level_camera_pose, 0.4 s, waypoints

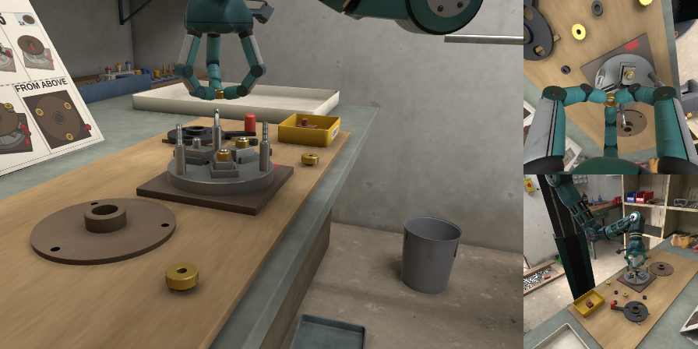R -59 111 631, 0 100 0, 25 0 -97, 15, tips 0 -16 135, 13 7 135, -14 8 136. Base. Camera 237, 1 34 94, 100 -2 0
R485528408500600500525500403015t500500500i500500500m500500500 B500500500

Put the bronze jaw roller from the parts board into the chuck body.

R478531400500600500521500402000t500504497i494496496m507497496
